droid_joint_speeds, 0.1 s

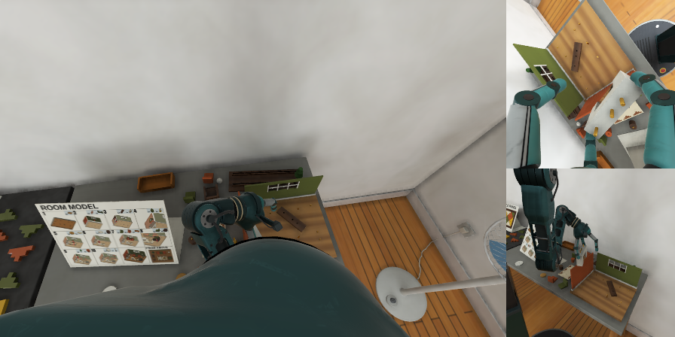R joints -47 -4 138 -69 -112 -127, 334 59 291, 24 -24 -94, -64 69 -34, 118, tips 0 -52 156, 65 38 153, -65 37 153. Torso joints 838. Base. Camera 98 17 921, 54 13 -83, 24 -97 0

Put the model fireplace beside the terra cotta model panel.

[0.02, 0.02, -0.03, 0.02, 0.01, 0.00, 0.30, 0.000, 0.000, 0.000, 0.000, 0.000, 0.000, 0.000, 0.000, 0.000, 0.000, -0.107, 0.002, -0.40]
